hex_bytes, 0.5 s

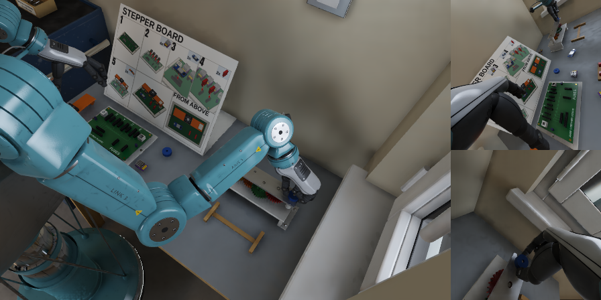R 219 671 350, 0 100 1, 80 1 -60, 12, tips 11 28 124, 16 65 125, 7 45 62. L -346 606 625, 0 100 0, -95 0 -31, 96, tips 15 12 123, 21 -106 124, 4 -106 125. Base. Camera 786, 6 81 58, 100 -7 0

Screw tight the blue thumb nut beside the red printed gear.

7ED8038007FC7F5912FFF810809809800800800800800800800800800800800800000800800800800800800800800800800800800
